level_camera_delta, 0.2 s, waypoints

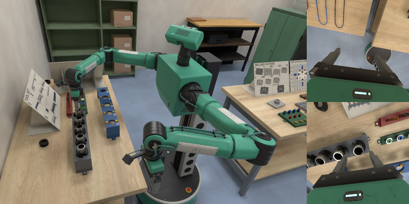R -410 775 1057, 0 100 0, -23 0 97, 72. L 43 654 475, 0 100 0, -34 0 94, 110. Base. Camera 960, 5 56 83, 100 -9 0

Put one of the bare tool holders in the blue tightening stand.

R498512503 L500500500500500500500 B500500500
